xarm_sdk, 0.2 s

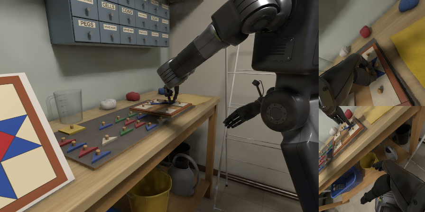R 255 -9 -9, -21 87 -45, 91 0 -42, 96, tips 15 -12 123, 21 106 124, 4 106 125, -13 107 122, -28 104 102. L 578 160 45, 0 0 -100, -82 -58 0, 0, tips 15 -36 125, 16 -58 126, 6 -44 69, -10 -41 60, -21 -40 55. Base. Camera -390 665 305, 88 -39 -26, -41 -91 -1
right.set_servo_cartesian([255.1, -8.6, -8.9, -136.5, -52.0, 53.0])
right.set_gripper_position(850)
right.move_thumb(14.9, -12.0, 123.1)
right.move_index(21.1, 105.7, 124.2)
right.move_middle(3.9, 106.2, 125.3)
right.move_ring(-12.6, 106.7, 121.6)
right.move_little(-28.2, 104.4, 102.2)
left.set_servo_cartesian([577.5, 159.9, 45.3, 179.9, 0.2, -54.7])
left.set_gripper_position(3)
left.move_thumb(15.3, -35.9, 124.7)
left.move_index(15.9, -58.4, 126.2)
left.move_middle(6.2, -43.9, 68.6)
left.move_ring(-9.8, -41.2, 60.3)
left.move_little(-21.1, -40.0, 54.8)
base.move(0.0, 0.0, 0.0)

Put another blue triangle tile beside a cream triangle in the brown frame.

right.set_servo_cartesian([255.1, -8.7, -8.9, -136.5, -51.9, 53.0])
left.set_servo_cartesian([577.4, 159.0, 44.7, 179.9, 0.1, -54.7])
left.set_gripper_position(13)
left.move_thumb(15.3, -34.8, 124.7)
left.move_index(15.8, -59.6, 126.4)
left.move_middle(6.1, -43.8, 69.2)
left.move_ring(-10.0, -41.5, 60.1)
left.move_little(-20.7, -39.9, 54.7)
base.move(0.0, -0.1, 0.0)
